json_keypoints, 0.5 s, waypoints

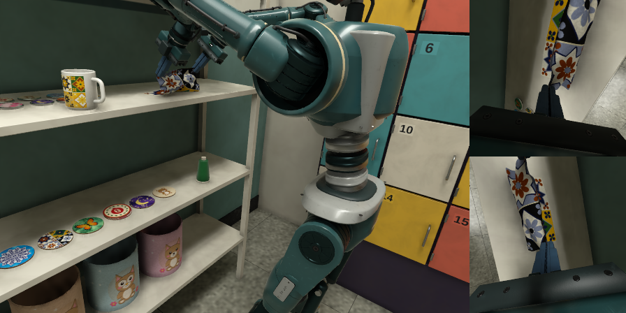R 608 -87 1187, 55 29 -78, 81 3 58, 2. L 600 90 1181, 58 6 -82, -82 -3 -58, 1. Camera -219 771 1302, 54 -76 -36, -79 -60 7
{"right": {"points": [541.9, -121.1, 1281.0, 599.0, -87.0, 1180.6, 616.6, -86.3, 1193.2]}, "left": {"points": [530.8, 82.5, 1279.0, 591.1, 89.9, 1174.9, 608.5, 90.6, 1187.2]}}

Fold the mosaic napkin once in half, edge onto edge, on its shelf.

{"right": {"points": [615.3, -121.9, 1268.5, 650.4, -87.5, 1158.6, 668.7, -86.4, 1166.6]}, "left": {"points": [601.0, 81.2, 1268.7, 639.8, 88.4, 1155.0, 658.1, 89.3, 1163.1]}}
